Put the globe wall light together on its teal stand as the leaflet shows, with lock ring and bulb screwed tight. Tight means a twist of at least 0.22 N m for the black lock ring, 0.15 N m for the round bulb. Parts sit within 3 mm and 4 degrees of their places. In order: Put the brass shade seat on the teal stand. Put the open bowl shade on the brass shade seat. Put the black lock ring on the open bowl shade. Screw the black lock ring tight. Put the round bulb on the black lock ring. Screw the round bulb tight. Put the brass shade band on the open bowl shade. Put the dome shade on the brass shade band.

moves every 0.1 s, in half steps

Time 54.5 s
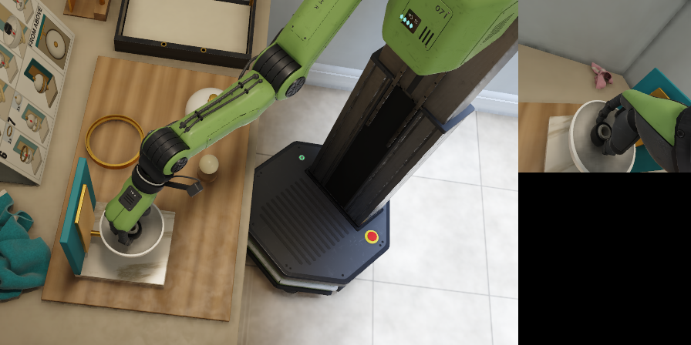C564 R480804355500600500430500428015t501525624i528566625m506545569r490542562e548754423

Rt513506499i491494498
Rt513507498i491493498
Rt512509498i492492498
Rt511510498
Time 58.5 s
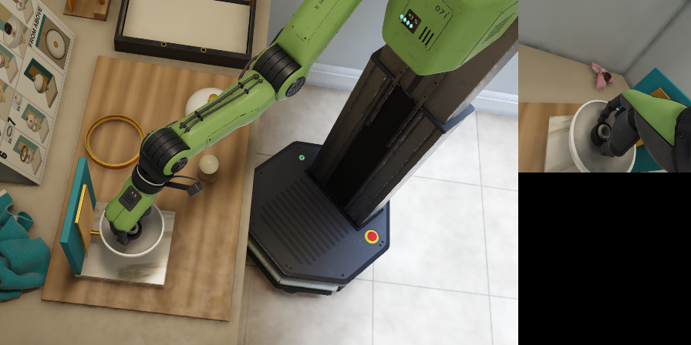C564 R480804355500600500430500428018t504523625i525568626m506545569r490542562e548754423

Rt513508498i492493498
Rt511509498i493492498
Rt510510498i495491498
Rt504499500i497501500
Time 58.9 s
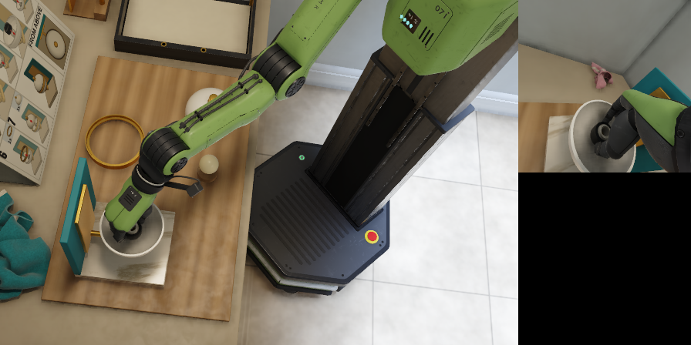C564 R480804355500600500430500428022t514521625i515570625m506545569r490542562e548755423

Rt502496500i499504500
Rt500496500i500505500
R500500500t495498500i505503500
Rt487501500i512499500
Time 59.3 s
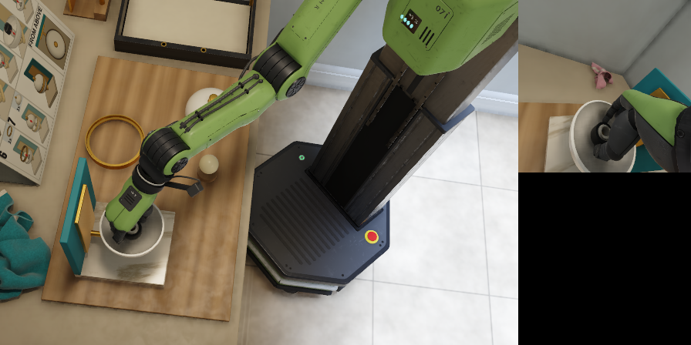C564 R480804355500600500430500428028t511517625i518575625m506545569r490542562e548754423

Rt483506500i517494500
Rt485508500i515492500
Rt493509500i506491500
Rt502510500i498490499
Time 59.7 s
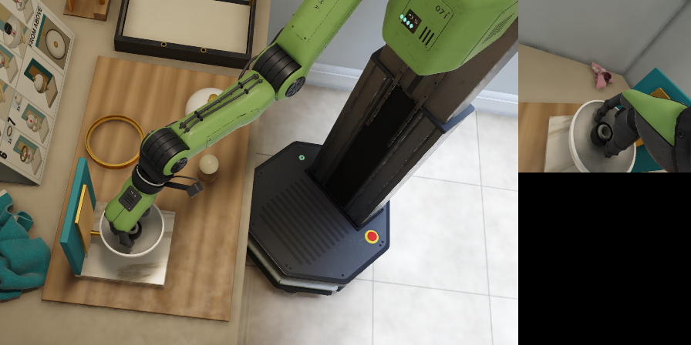C564 R480804355500600500430500428014t495526625i534565626m506545569r490542562e548754423

Rt508512500i494489498
Rt509508500i494492498
Rt509506500
Rt509505500i494494498
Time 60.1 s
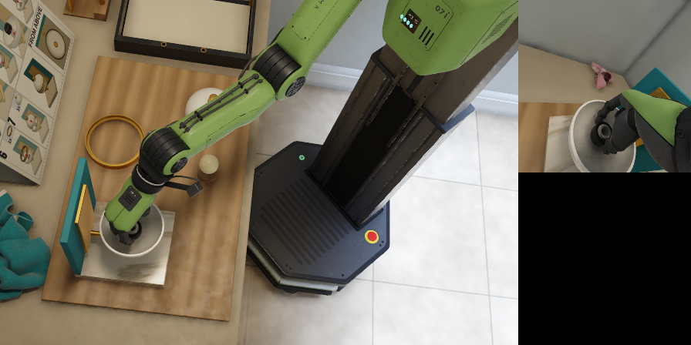C564 R480804355500600500430500428012t498527625i531564626m506545569r490542562e548754423

Rt510505499i493494497
Rt512506499i492495498
Rt513506499i492495498
Rt513507499i492494498
